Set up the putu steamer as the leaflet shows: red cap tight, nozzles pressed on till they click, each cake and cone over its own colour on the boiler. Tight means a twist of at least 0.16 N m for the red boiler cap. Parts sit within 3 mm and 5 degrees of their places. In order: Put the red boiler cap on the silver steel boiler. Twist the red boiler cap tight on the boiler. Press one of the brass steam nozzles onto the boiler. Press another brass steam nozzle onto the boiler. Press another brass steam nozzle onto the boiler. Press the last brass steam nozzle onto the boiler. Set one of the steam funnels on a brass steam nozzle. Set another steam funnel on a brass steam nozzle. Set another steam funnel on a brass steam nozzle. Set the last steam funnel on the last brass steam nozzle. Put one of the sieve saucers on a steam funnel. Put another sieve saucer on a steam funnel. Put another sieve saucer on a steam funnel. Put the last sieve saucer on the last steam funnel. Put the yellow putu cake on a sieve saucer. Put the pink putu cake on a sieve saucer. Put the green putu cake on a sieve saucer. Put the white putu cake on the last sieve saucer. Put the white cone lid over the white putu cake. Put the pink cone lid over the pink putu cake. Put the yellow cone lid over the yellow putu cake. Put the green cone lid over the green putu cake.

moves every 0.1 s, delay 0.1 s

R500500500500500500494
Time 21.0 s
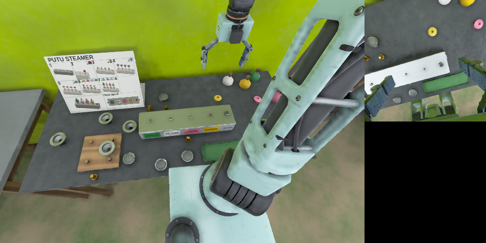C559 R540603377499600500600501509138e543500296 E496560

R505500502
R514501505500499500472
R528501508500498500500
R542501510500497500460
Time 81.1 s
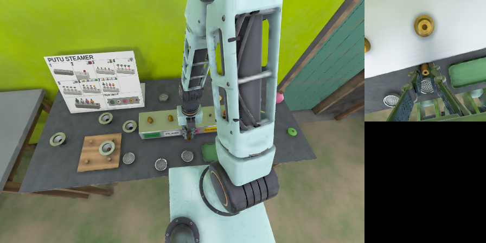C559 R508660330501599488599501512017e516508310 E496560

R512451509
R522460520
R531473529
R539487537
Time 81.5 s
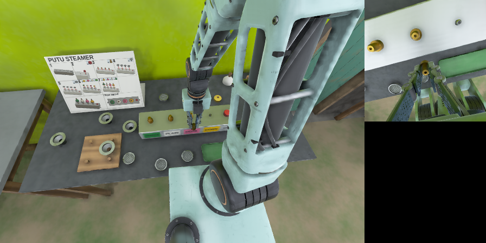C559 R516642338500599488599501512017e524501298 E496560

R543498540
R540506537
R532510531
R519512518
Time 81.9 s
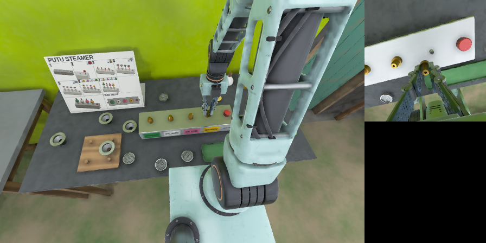C559 R531643352500599487599501512017e528504306 E496560

R508513507
R502509501
hold
hold
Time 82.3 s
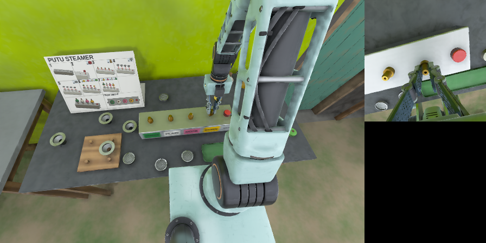C559 R535648355501599488599501512017e529507312 E496560

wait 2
R500501500
R500502501
R500503501
R500504500
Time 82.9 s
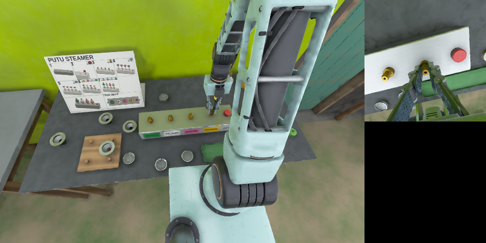C559 R535648355501599488599501512017e529508313 E496560

R499505499
R499505499
R500505500
R499505499
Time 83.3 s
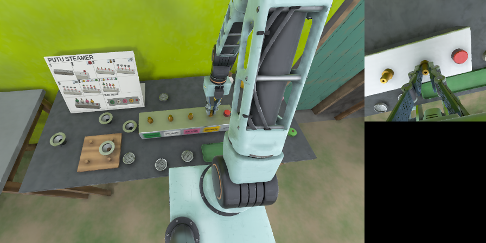C559 R535650355501599488599500512017e529508314 E496560

R499506499
R499508499
R499508499
R499508499
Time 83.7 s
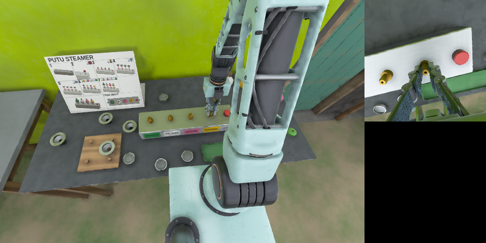C559 R535652356501599488599500512017e529509316 E496560

R499508499
R499510499
hold
hold
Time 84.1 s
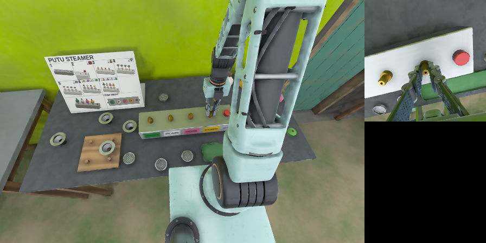C559 R535652356501599488599500512017e529509316 E496560

R499506499
R499502499500500501515
hold
hold
hold
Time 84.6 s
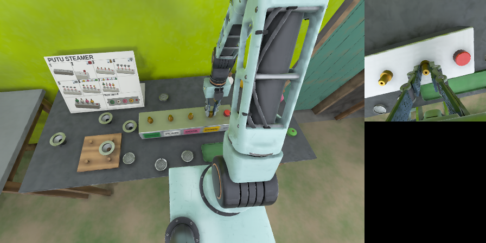C559 R534652355500599488599501512031e529509316 E496560

R500498500
R500489500
R498480500500500500510
R486475496
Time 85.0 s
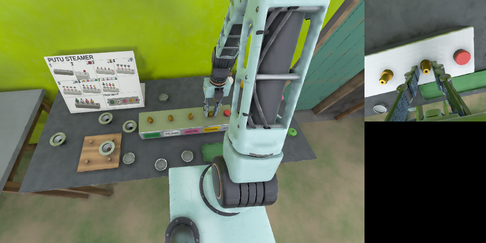C559 R534649355500599488599501512032e529507312 E496560

R472474492501500500528
R456483485
R445493480501500500535
R439499479
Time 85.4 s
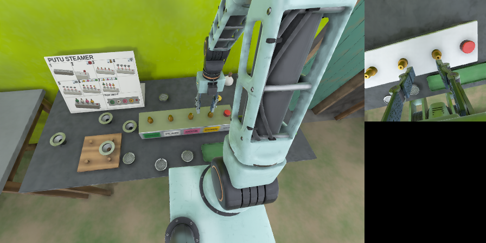C559 R520640350500599490599501512066e524502302 E496560

R436500479501500500515
R437501479501500501500
R438500479501500501500
R438499479502500501500
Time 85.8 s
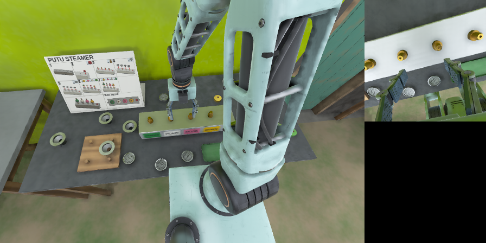C559 R493640341501600492599500512088e515502298 E496560

R439498479
R438499480501500502500
R437500481501500502500
R436501482502500501500
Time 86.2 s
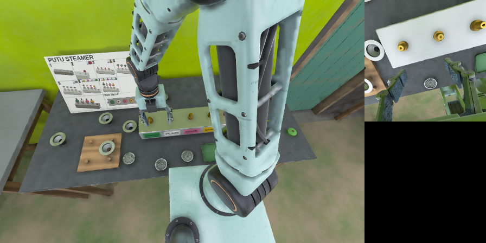C559 R466640332500600494599500512088e505504296 E496560

R436501482502500501500
R438501481502500501500
R440502481
R440506481501500502500
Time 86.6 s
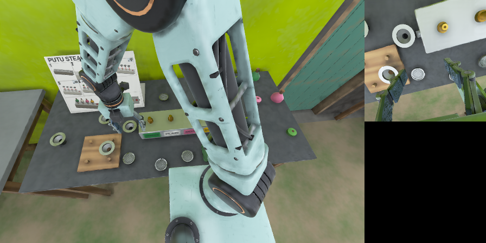C559 R443640324501600497599500512088e495508295 E496560

R441512481502500502500
R447521482e461525494
R457529485
R474531492501500501500
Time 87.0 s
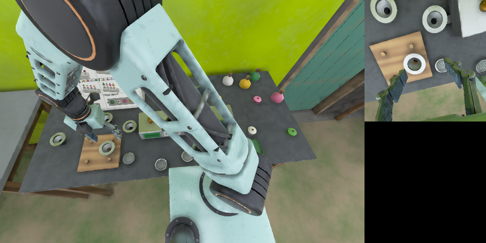C559 R416647315500600499599500512088e475520293 E496560

R490526498
R498515500
hold
hold
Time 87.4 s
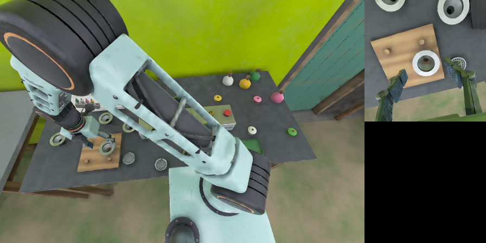C559 R411656313500600500599500512088e470525293 E496560

hold
R501507500
R502515499
R501519500
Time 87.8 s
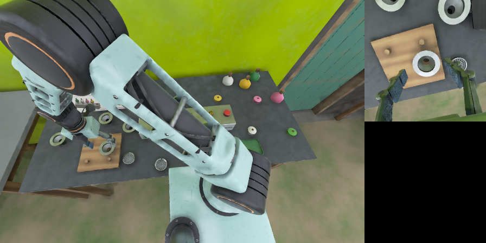C559 R411658313499600499599501512088e469526294 E496560

R500519500
R500515500
R500509500500500500479
hold
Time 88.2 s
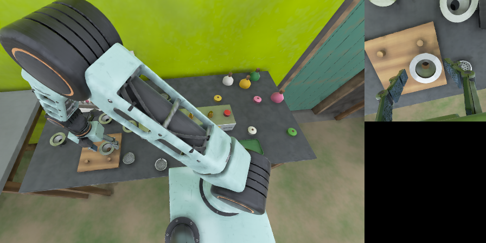C559 R411665313499600499599501512088e466530295 E496560

hold
hold
hold
hold
R500498500500500500496
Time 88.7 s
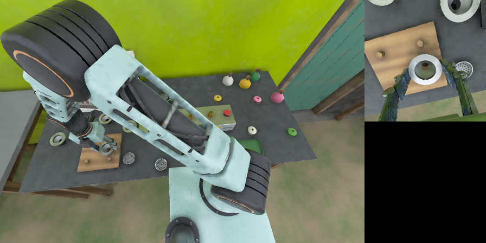C559 R411665313499600499599501512070e466530295 E496560

R501490500
R501480500
R503468501
R507459503
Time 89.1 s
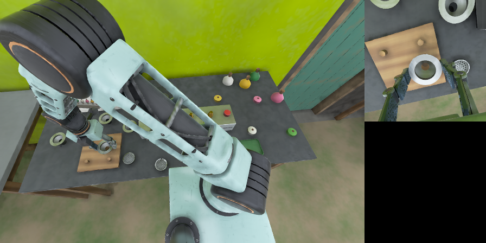C559 R412657313499600500599501512070e470525293 E496560

R518453508
R532452513
R545461517
R555472520
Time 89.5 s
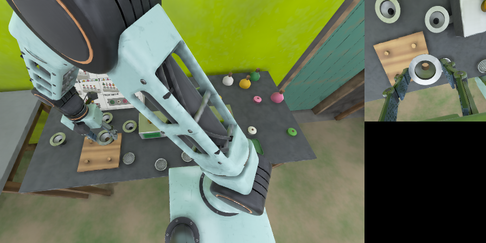C559 R424638319498600500599502512070e486511291 E496560

R558484522
R560492523500500499500
R562498524
R562501523
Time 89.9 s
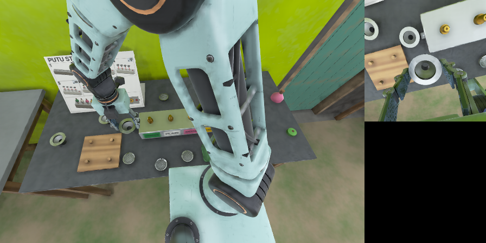C559 R450634329498600500599502512070e502503291 E496560

R562502522
R561502522
R561501522
R560500521
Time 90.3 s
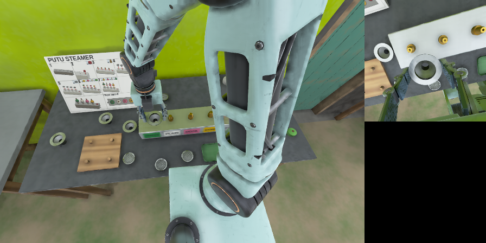C559 R476634338498600500599502512070e514500291 E496560

R560499522
R558499523
R553500522
R546502519
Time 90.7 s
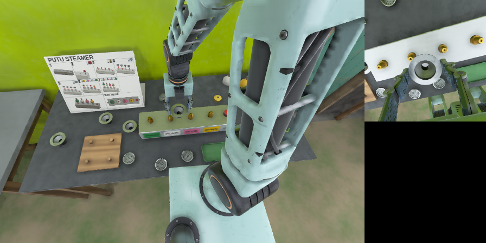C559 R501634348498600499599502512070e521499292 E496560

R531506513
R516509508
R505507503
hold
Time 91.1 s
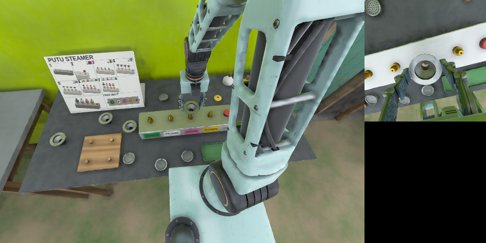C559 R510637352499600499599501512070e522500296 E496560

hold
hold
R499501500
R499502500
R499505500
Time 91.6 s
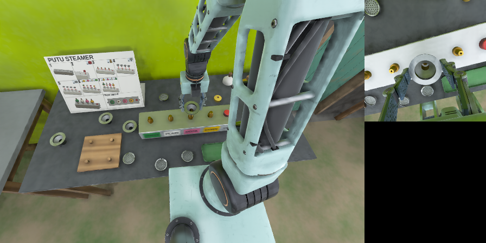C559 R510637352499600500599501512070e522501296 E496560

R500508500
R500510499
R500511499
R500511500
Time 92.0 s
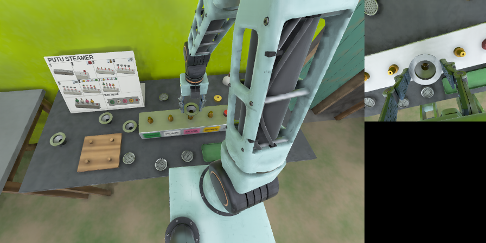C559 R510641352499600500599501512070e521502300 E496560

R501510500500500500514
R501506500500500500511
hold
hold
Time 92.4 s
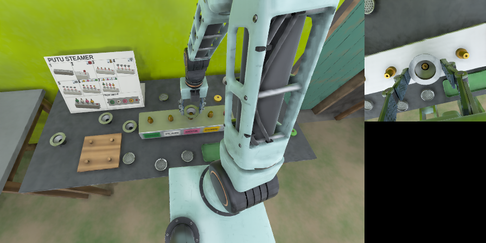C559 R510644352499600500599501512076e520503302 E496560

R500498500
R500490500
R499482500
R491478499500502500500
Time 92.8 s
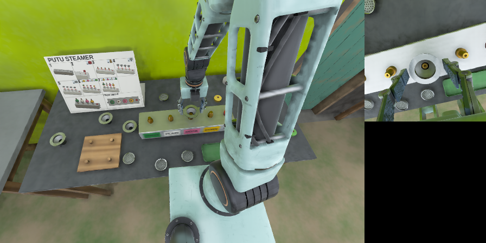C559 R510641352499600500599501512082e521501298 E496560

R479480498500506500503
R460486496500513500500
R446494495500520500503
R437500494499525500500
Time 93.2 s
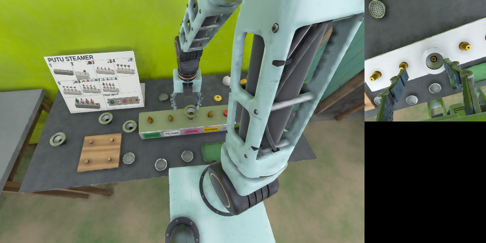C559 R497634350499600500600501498086e517500294 E496560

R434501494499528501500
R435501495500529501500
R436501495500530501500
R435503495500530501500
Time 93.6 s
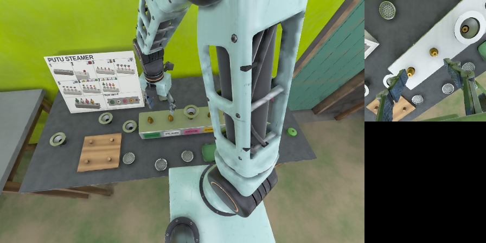C559 R470634348500600500590500457087e504504296 E496560

R436507495500530501504
R440517494501529501500
R445528493501528501500
R457540494500526501497
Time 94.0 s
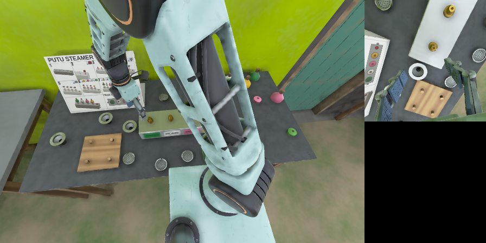C559 R443640345500600500563500422091e486514298 E496560

R472545497500522501500
R486539500501515501500
R495529501501508501500
R500515501
